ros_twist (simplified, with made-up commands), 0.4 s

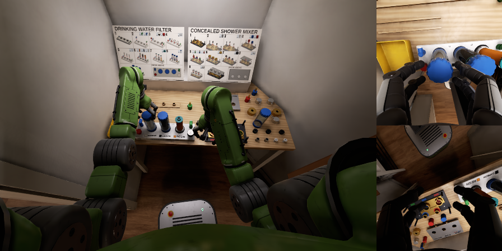R 408 -132 215, 0 0 -100, 54 84 0, 59, tips 19 -37 146, 18 37 146, -18 37 146, -18 -37 147. L 589 157 172, 0 0 -100, -26 -97 0, 59, tips 18 38 147, 18 -37 146, -18 -37 147, -18 36 146. Base. Camera 101 -8 847, 51 -6 -86, -12 -99 0

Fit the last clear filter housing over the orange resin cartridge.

right_twist: {linear: {x: 0.072, y: -0.173, z: -0.004}, angular: {x: 0.00, y: -0.01, z: 0.16}}
right_gripper: {position: 0.059}
right_thumb: {thumb_x: 0.000, thumb_y: 0.000, thumb_z: 0.000}
right_index: {index_x: 0.000, index_y: 0.000, index_z: 0.000}
right_middle: {middle_x: 0.000, middle_y: 0.000, middle_z: 0.000}
right_ring: {ring_x: 0.000, ring_y: 0.000, ring_z: 0.000}
left_twist: {linear: {x: 0.002, y: 0.010, z: 0.083}, angular: {x: 0.00, y: 0.00, z: 0.22}}
left_gripper: {position: 0.059}
left_thumb: {thumb_x: 0.000, thumb_y: 0.000, thumb_z: 0.000}
left_index: {index_x: 0.000, index_y: 0.000, index_z: 0.000}
left_middle: {middle_x: 0.000, middle_y: 0.000, middle_z: 0.000}
left_ring: {ring_x: 0.000, ring_y: 0.000, ring_z: 0.000}
cmd_vel: {linear: {x: 0.000, y: 0.000}, angular: {z: 0.000}}
